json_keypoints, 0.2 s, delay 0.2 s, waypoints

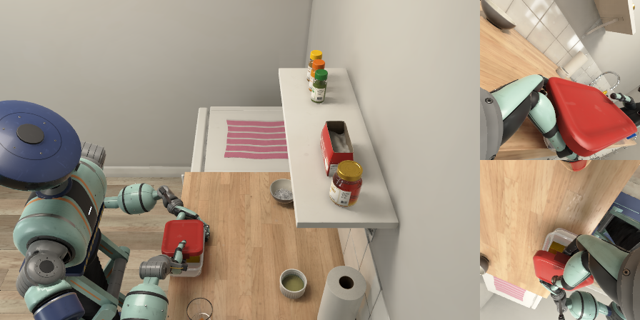R 383 16 121, 23 96 -12, -2 -12 -99, 20, tips 15 28 124, 21 63 126, 4 64 125, -13 62 122. L 381 128 35, 0 -98 -18, -100 0 0, 96, tips 14 24 117, 21 -114 119, 4 -112 121, -12 -110 120. Camera 578 -843 1308, 0 74 -68, 100 0 0
{"right": {"points": [355.3, -99.2, 135.7, 383.9, 18.9, 140.6, 382.9, 14.0, 101.0], "thumb": [15.3, 28.2, 124.4], "index": [21.1, 62.6, 125.6], "middle": [3.9, 63.6, 125.2], "ring": [-12.7, 62.4, 121.9]}, "left": {"points": [380.4, 245.7, 56.8, 322.9, 127.4, 35.3, 438.9, 127.9, 35.5], "thumb": [14.0, 23.5, 116.8], "index": [20.6, -114.3, 119.2], "middle": [3.9, -112.5, 121.1], "ring": [-12.3, -110.1, 119.9]}}

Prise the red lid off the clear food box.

{"right": {"points": [356.2, -95.7, 139.3, 384.7, 21.8, 134.1, 383.6, 16.5, 103.0], "thumb": [15.3, 32.2, 124.4], "index": [21.1, 56.6, 125.6], "middle": [3.9, 58.6, 125.2], "ring": [-12.7, 56.4, 121.8]}, "left": {"points": [381.8, 245.3, 56.8, 323.5, 127.5, 35.2, 439.5, 127.1, 35.6], "thumb": [14.5, 22.9, 117.0], "index": [20.5, -113.9, 120.0], "middle": [3.9, -112.3, 121.6]}}
